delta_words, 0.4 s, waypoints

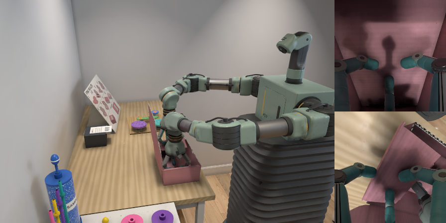R 6 608 1071, 0 100 -8, 17 -8 -98, 40, tips 0 -35 134, 22 12 128, -22 12 128. L 31 675 962, 0 100 1, -76 0 -65, 38, tips 0 29 132, 23 -17 131, -20 -13 132. Base. Camera 677, 0 38 93, 100 1 0

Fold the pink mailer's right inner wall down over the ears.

R right 1 down 2 near 1 tipaway 0 close 18t500511495i496499501m504499500 L down 2 away 2 tipnear 1 open 17t500502502i511500506m486494504 B500500500
